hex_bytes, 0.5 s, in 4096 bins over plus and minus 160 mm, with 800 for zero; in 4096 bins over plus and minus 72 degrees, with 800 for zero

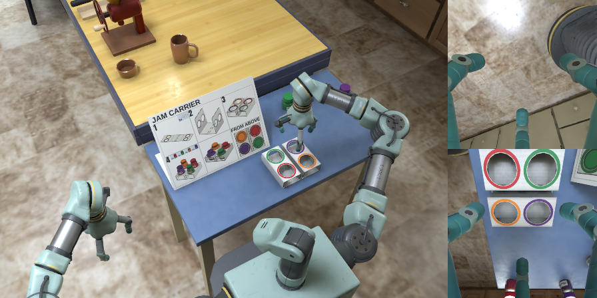R 225 1148 931, 0 100 0, 3 0 100, 96, tips 0 -56 147, 48 28 147, -49 28 147. L -365 1105 525, 0 100 0, 88 0 47, 96, tips 0 56 147, 48 -28 147, -48 -28 147. Base. Camera 2143, -2 79 61, 100 3 0

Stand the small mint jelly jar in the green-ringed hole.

80B7FC7FE7FE7FD8005268008008008008008008008008008027F38048007FF800527800800800800800800800800800871562837
